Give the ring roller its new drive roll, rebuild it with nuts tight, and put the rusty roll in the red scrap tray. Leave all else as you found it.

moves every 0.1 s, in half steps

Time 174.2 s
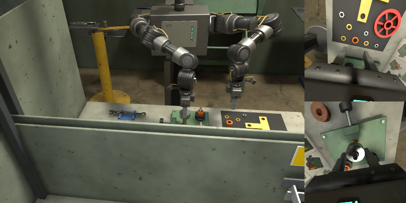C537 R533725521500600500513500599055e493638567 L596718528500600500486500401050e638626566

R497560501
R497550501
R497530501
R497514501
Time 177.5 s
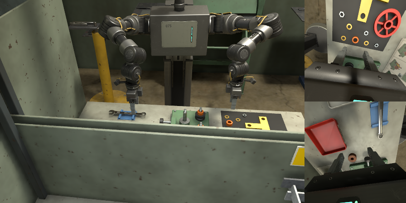C537 R466712518500600500513500599072e441623571 L595718528500600500486500401050e638626567

R469552501e482526496
R491538500
hold
R500504500
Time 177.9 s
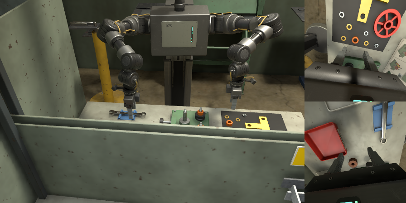C537 R464718518500600500513500599072e438627571 L596718528500600500486500401050e638626566

hold
hold
hold
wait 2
R503500499
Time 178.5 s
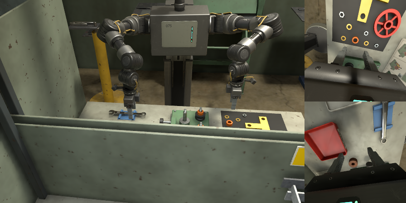C537 R464718518500600500513500599072e438627571 L596718528500600500486500401050e638626566

hold
hold
hold
L500518500
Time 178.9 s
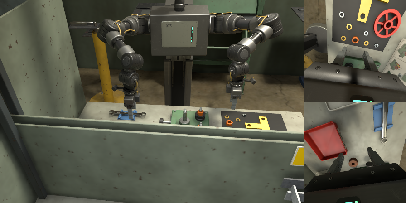C537 R464718517500600500513500599072e439627571 L596718528500600500486500401050e638626566

L500538500
L502564501
L502582501
L500588500
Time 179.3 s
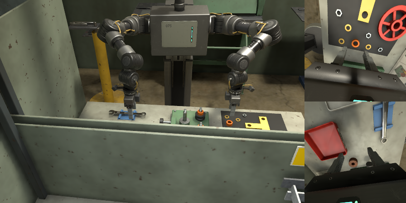C537 R464718517500600500513500599072e439627571 L596732528500600500486500401050e638634564

L498582499
L498560499
L500540500e492518494
L500516500e495502497
